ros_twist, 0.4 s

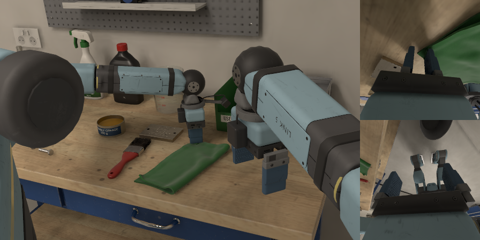R 509 52 1138, 0 0 -100, 0 -100 0, 94. L 599 600 923, 0 -1 -100, -25 -97 1, 26. Camera 199 -507 1536, 28 86 -43, 94 -34 -7

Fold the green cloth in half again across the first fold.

right_twist: {linear: {x: 0.000, y: 0.000, z: 0.000}, angular: {x: 0.00, y: 0.00, z: 0.00}}
right_gripper: {position: 0.094}
left_twist: {linear: {x: -0.023, y: -0.021, z: 0.045}, angular: {x: 0.01, y: 0.00, z: -0.07}}
left_gripper: {position: 0.026}
